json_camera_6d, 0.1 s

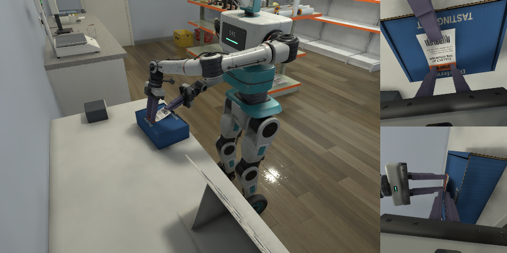R -120 -93 1228, -70 55 -45, 17 74 65, 8. L -201 -51 1188, -20 87 45, 54 48 -69, 40. Base. Camera 1522, -1 -81 -58
{"right": {"position": [-0.120, -0.093, 1.228], "rotation": [-0.689, -0.377, 0.619, 0.174, 0.743, 0.646], "gripper": 0.008}, "left": {"position": [-0.201, -0.051, 1.188], "rotation": [0.819, -0.104, 0.565, 0.539, 0.480, -0.692], "gripper": 0.040}, "base": [0.000, 0.000, 0.000]}

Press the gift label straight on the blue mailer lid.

{"right": {"position": [-0.116, -0.098, 1.233], "rotation": [-0.689, -0.377, 0.619, 0.175, 0.742, 0.647], "gripper": 0.009}, "left": {"position": [-0.202, -0.047, 1.190], "rotation": [0.817, -0.104, 0.567, 0.541, 0.478, -0.692], "gripper": 0.040}, "base": [0.000, 0.000, 0.000]}
